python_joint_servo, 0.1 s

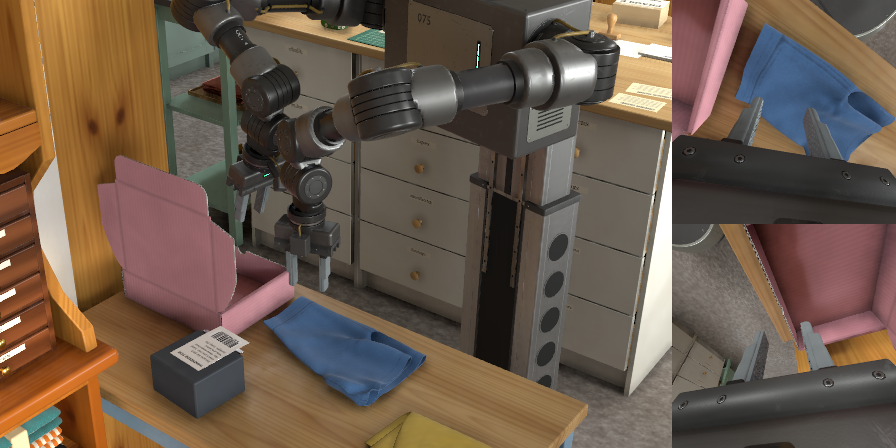R joints 101 16 -125 120 -74 -5 94, 427 -230 169, 3 -28 -96, 99 12 0, 40. L joints 93 -9 -122 92 -58 2 40, 442 -22 111, -1 0 -100, -50 86 1, 50. Torso joints 792. Base. Camera 1425 1277 1109, -55 -68 -47, -78 63 0
right.servo_j([1.766, 0.286, -2.184, 2.101, -1.285, -0.087, 1.633])
right.gripper.move(0.040)
left.servo_j([1.623, -0.154, -2.125, 1.599, -1.012, 0.042, 0.705])
left.gripper.move(0.050)
torso.move(0.792)
base.move(0.000, 0.000, 0.000)

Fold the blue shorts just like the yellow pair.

right.servo_j([1.773, 0.292, -2.205, 2.123, -1.306, -0.115, 1.608])
left.servo_j([1.597, -0.216, -2.160, 1.506, -0.982, 0.062, 0.559])
